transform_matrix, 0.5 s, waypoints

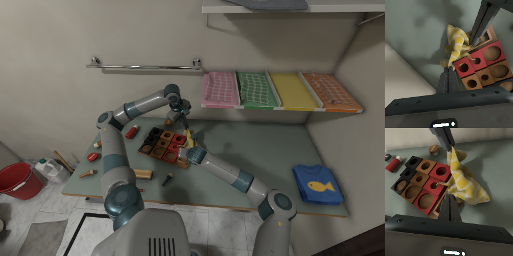R 444 416 35, 19 64 -75, 75 -59 -31, 2. L 520 506 125, 23 -1 -97, -97 -12 -22, 3. Base. Camera 107 -87 834, 44 56 -71, 77 -63 -3
right matrix: 0.638 0.745 0.193 0.444 0.498 -0.591 0.635 0.416 0.587 -0.310 -0.748 0.035; gripper: 0.002
left matrix: 0.118 -0.967 0.227 0.520 -0.992 -0.123 -0.008 0.506 0.035 -0.225 -0.974 0.125; gripper: 0.003
base: 0.000 0.000 0.000

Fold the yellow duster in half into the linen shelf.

right matrix: 0.638 0.745 0.193 0.444 0.499 -0.591 0.634 0.415 0.587 -0.309 -0.749 0.024; gripper: 0.001
left matrix: 0.118 -0.966 0.229 0.520 -0.992 -0.123 -0.007 0.506 0.035 -0.226 -0.973 0.126; gripper: 0.001
